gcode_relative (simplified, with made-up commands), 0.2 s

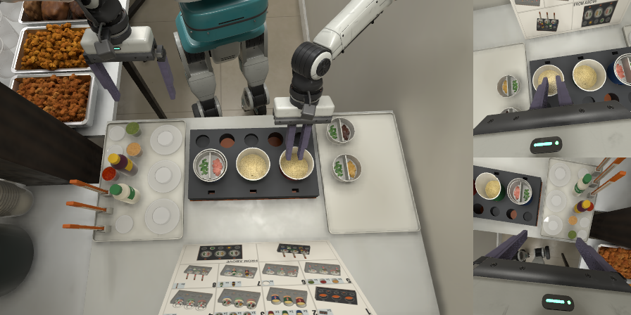R 364 -291 238, 20 -5 -98, -27 -96 0, 128. L 598 35 133, 45 -13 -88, -27 -96 1, 20. Camera 762 -165 807, -29 7 -96, 30 95 -2

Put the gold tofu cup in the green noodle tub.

T2 G91 G1 X11.5 Y45.4 Z-1.1 A0.5 B2.0 C-0.3 S20.0
